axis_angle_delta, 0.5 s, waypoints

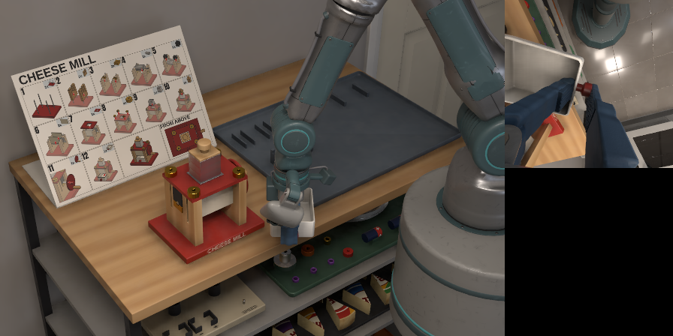R 217 320 103, 0 -1 -100, -83 56 0, 24. Base. Camera -759 1073 1165, 67 -45 -59, -56 -83 1

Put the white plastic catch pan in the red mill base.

position: -0.6 3.3 -2.7; rotation: 0.02 0.00 1.00 20.2; gripper: 0.0
base: 0.0 0.0 0.0
